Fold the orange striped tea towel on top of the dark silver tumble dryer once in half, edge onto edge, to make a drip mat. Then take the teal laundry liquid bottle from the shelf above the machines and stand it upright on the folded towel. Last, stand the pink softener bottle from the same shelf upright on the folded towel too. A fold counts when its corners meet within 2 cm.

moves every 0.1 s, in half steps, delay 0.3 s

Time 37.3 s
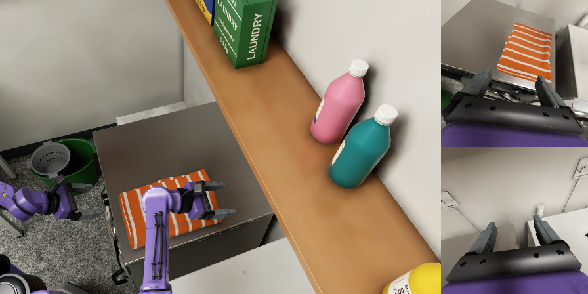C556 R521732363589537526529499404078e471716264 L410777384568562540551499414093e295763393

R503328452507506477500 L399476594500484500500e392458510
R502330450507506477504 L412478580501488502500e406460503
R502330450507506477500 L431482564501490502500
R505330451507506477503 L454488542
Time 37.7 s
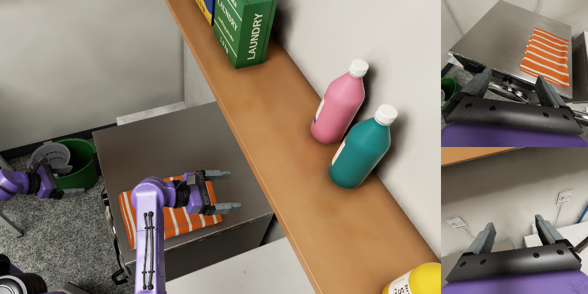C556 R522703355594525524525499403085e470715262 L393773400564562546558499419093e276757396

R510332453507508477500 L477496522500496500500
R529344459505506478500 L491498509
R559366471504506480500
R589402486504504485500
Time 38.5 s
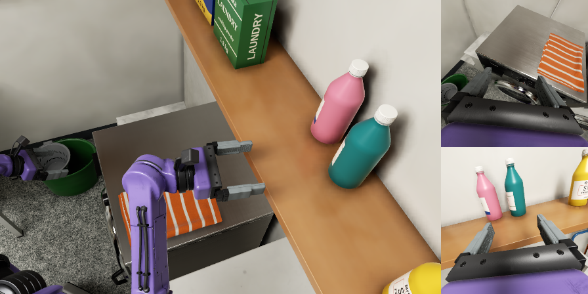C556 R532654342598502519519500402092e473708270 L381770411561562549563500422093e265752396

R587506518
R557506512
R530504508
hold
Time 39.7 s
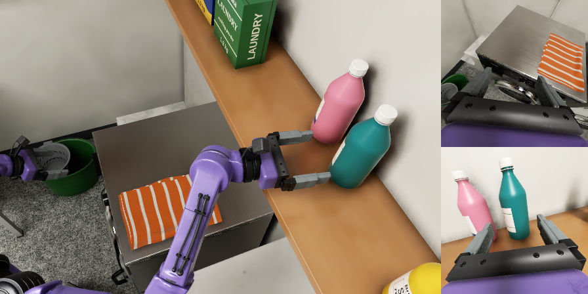C556 R563652348598500519519500402092e474703280 L381770410561562549563500422093e265752396

R586498516
R583498515
R573498513
R561498511
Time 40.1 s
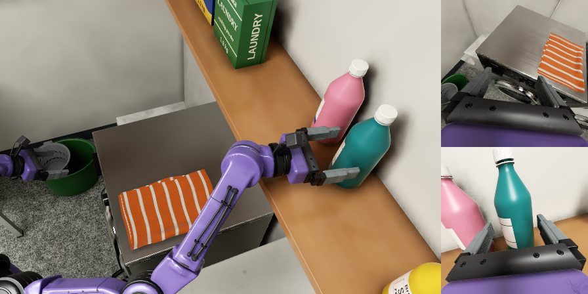C556 R578652351598501519519500402092e474698292 L381770411561562549563500422093e265752396

R537498507
R517498503
hold
hold
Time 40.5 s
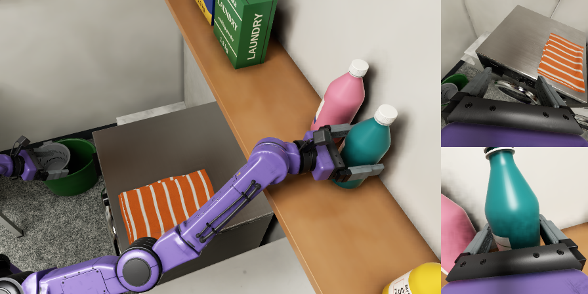C556 R589652353598501519519500402092e470691306 L381770411561562549563500422093e265752396

hold
hold
R500500500500500500460
R498500501500500500460
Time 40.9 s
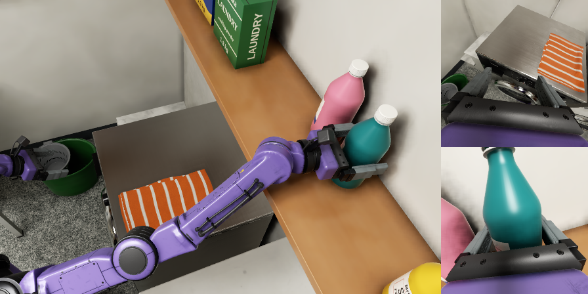C556 R590652353598500519519500402092e469690308 L381770411561562549563500422093e265752396

R498500501500500500460
R499500498500500500490
R499500498500500500490
R499500498500500500490
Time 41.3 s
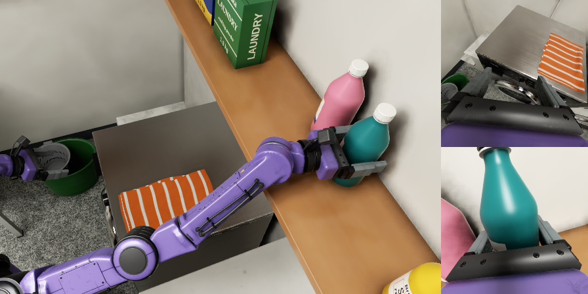C556 R590652353598500519519500402080e469690308 L381770411561562549563500422093e265752396

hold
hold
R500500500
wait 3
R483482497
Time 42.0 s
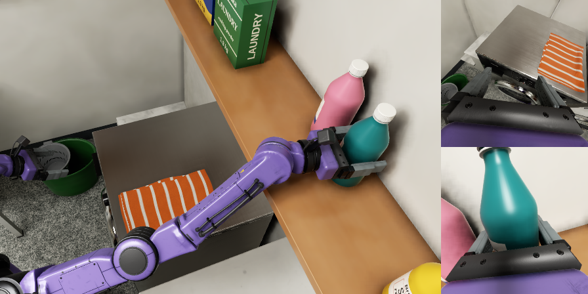C556 R589652353598500519519500402079e469690308 L381770411561562549563500422093e265752396

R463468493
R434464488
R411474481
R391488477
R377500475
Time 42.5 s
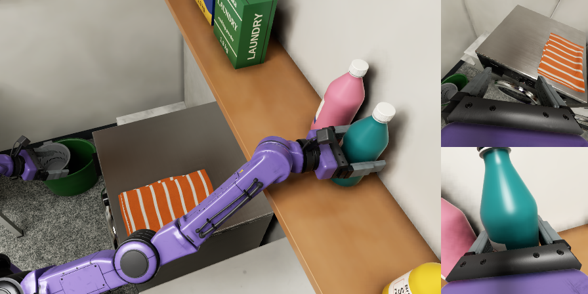C556 R587650353598500519519500402081e471692302 L381770411561562549563500422093e265752396

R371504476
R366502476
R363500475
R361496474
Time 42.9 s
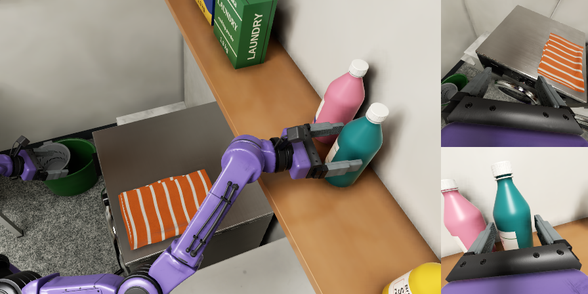C556 R569647349598500519519500402081e474700284 L381770410561562549563500422093e265752396

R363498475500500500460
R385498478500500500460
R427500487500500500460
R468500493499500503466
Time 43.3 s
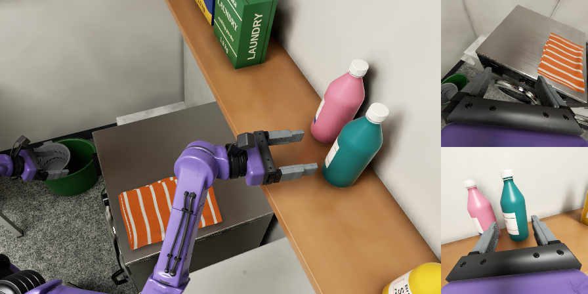C556 R547647345598500519519500402070e473704274 L381770411561562549563500422093e265752396

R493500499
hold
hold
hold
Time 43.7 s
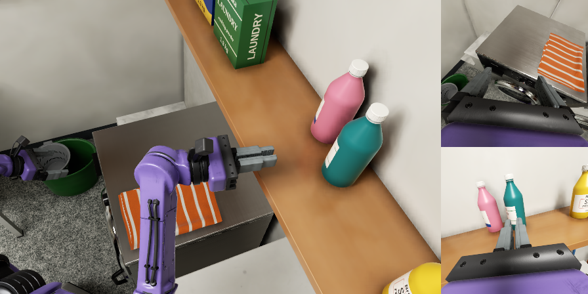C556 R534647342598500519519500402000e473705272 L381770411561562549563500422093e265752396

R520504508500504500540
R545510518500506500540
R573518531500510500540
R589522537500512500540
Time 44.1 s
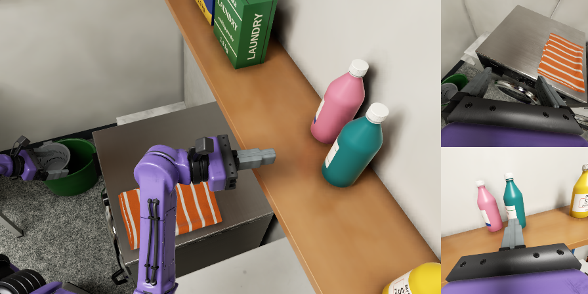C556 R535647343598500519519500402003e473705272 L381770411561562549563500422093e265752396

R584520535500512500540
R567516528500510500522
R539508517
R517504507501504497500
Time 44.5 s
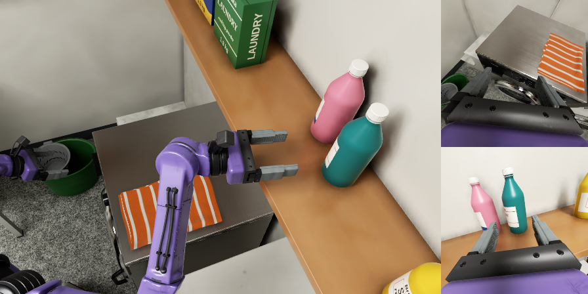C556 R548650348599501513513500401083e474702278 L381770411561562549563500422093e265752396

hold
hold
R500500500500500500500
hold
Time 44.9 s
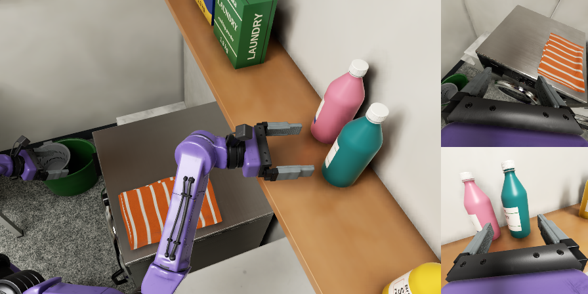C556 R553651350600500510510500400094e474701281 L381770411561562549563500422093e265752396

R513500500
R534500501500502500500
R559502502500506500500
R580504505
R590504507500506500500
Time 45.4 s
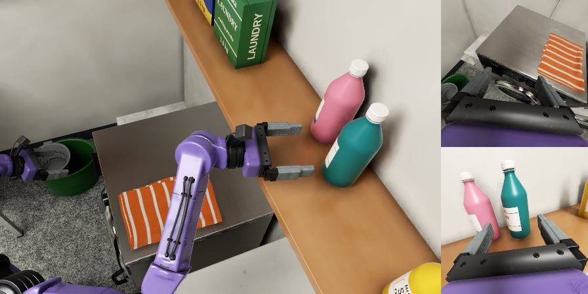C556 R554652350600500510510500400094e474701282 L381770411561562549563500422093e265752396

R592504506
R588500506
R584498504
R578498505
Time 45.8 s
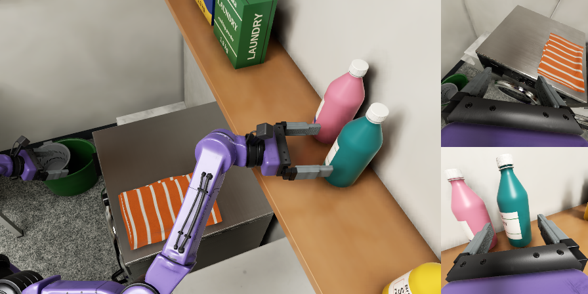C556 R567652351600500506506500400094e474698290 L381770411561562549563500422093e265752396

R568498503
R550500502
R528500502
hold
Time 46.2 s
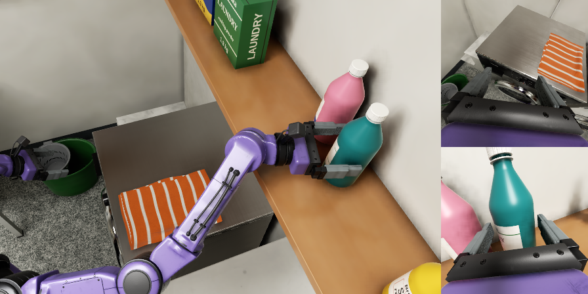C556 R581652352600500506506500400094e472693301 L381770411561562549563500422093e265752396

hold
hold
hold
R500500500500500500460
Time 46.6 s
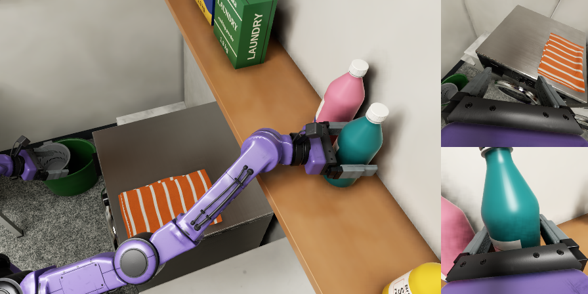C556 R586652353600500506506500400094e470691306 L381770411561562549563500422093e265752396

R500500500500500500460
R500500500500500500460
R500500500500500500490
R500500500500500500490
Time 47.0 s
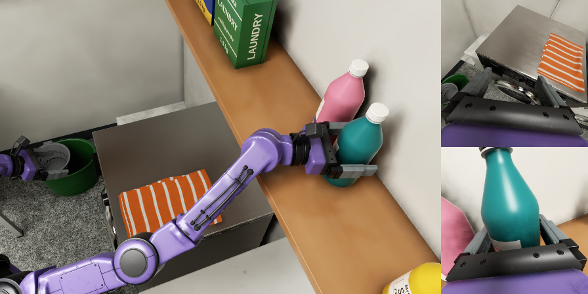C556 R586652352600500506506500400082e470691306 L381770411561562549563500422093e265752396

R500500500500500500490
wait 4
R482484500
R462470499
R425464496
R394472492
R369482490e518536409
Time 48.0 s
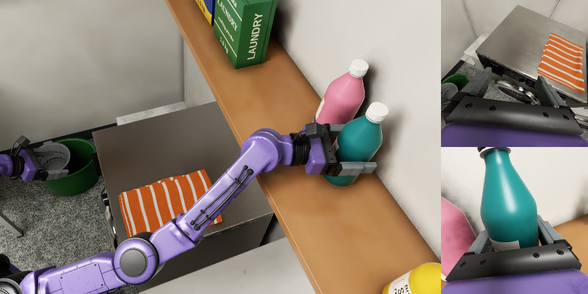C556 R585652353600500506506500400081e471691304 L381770411561562549563500422093e265752396

R361490489e513536421
R362494491
R363496493
R361494494
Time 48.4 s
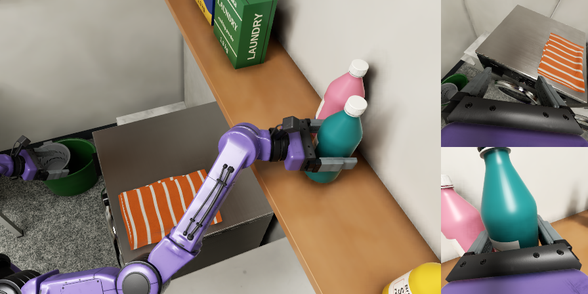C556 R568648351600500506506500400081e474696290 L381770411561562549563500422093e265752396

R361494494
R365492492
R372494493
R395494493
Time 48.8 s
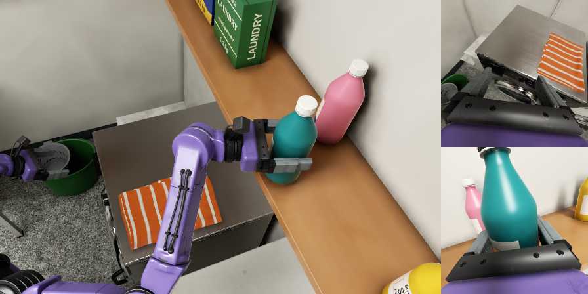C556 R546648350600500506506500400081e474699282 L381770411561562549563500422093e265752396

R420496495
R452496497
hold
hold
